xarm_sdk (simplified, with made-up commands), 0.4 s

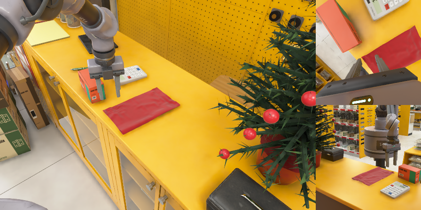R 621 -59 1057, 3 2 -100, 35 -94 -1, 48. Camera 8 -246 1580, 74 1 -68, 5 -100 4
arm.set_servo_cartesian([621.0, -59.0, 1057.1, -179.7, -1.9, 20.2])
arm.set_gripper_position(374)

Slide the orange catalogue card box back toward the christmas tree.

arm.set_servo_cartesian([676.4, 2.3, 1109.0, -179.7, -8.8, 31.1])
arm.set_gripper_position(660)
